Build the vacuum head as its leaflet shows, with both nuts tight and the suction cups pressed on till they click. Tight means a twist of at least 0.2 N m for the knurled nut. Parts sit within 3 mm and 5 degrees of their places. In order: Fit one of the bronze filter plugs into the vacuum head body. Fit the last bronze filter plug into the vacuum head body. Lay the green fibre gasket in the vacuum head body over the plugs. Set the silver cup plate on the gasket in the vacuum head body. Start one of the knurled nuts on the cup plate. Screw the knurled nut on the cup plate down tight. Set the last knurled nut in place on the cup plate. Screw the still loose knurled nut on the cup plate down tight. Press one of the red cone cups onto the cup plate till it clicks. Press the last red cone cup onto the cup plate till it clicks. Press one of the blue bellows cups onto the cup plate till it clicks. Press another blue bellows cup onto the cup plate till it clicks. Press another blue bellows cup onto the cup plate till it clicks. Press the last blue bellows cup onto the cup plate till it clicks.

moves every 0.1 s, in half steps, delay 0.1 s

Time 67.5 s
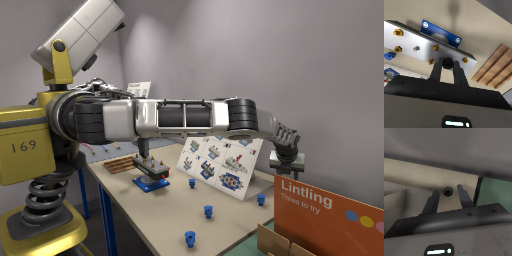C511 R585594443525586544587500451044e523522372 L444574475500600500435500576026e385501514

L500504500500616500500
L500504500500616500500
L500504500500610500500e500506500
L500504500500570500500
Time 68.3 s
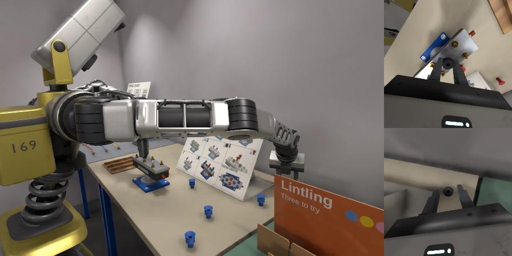C511 R585594443525586544587500451044e523522372 L444574475500600500535500594026e385503515

L502500499500402500508e503492498
L502498499500382500500
L500498500500382500500
L500500500500382500500e499488498
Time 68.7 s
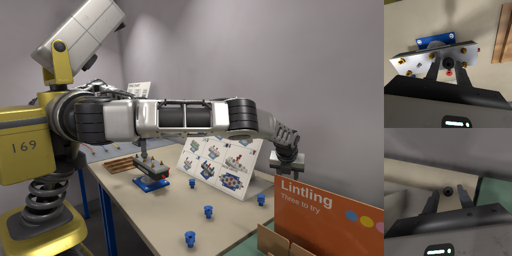C511 R585594443525586544587500451044e523522372 L444574475500600500467500594036e385502514

L500500500500382500500
L500498500500382500500
L500500500500382500500e503492498
L500500500500382500500
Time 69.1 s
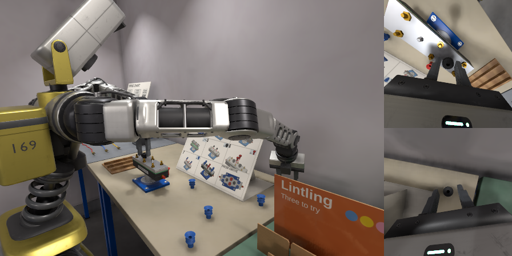C511 R585594443525587544587500451044e523522372 L444574475500600500406500533034e385501514

L500500500500382500500e502488496
L500500500500382500500
L500500500500382500500
L500500500500382500500e502486496
